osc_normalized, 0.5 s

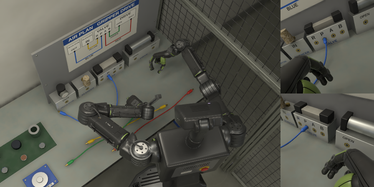R 598 -19 114, -50 31 -81, 73 65 -20, 30, tips 15 25 124, 24 70 125, 6 70 125, -10 40 66, -21 39 59. L 411 140 92, 22 -15 -96, -83 -55 -10, 30, tips 15 -24 124, 24 -69 125, 6 -69 125, -10 -40 66, -22 -39 59. Base. Camera -437 437 1856, 45 -17 -88, -23 -97 6

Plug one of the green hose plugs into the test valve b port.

[0.000, 0.000, 0.000, 0.000, 0.000, 0.000, 0.37, 0.000, 0.000, 0.000, 0.000, 0.000, 0.000, 0.000, 0.000, 0.000, 0.000, 0.000, 0.000, 0.000, 0.000, 0.000, -0.110, -0.039, -0.224, 0.051, 0.078, -0.230, 0.36, 0.000, 0.000, 0.000, 0.000, 0.000, 0.000, 0.000, 0.000, 0.000, 0.000, 0.000, 0.000, 0.000, 0.000, 0.000, 0.000, 0.000, 0.000]
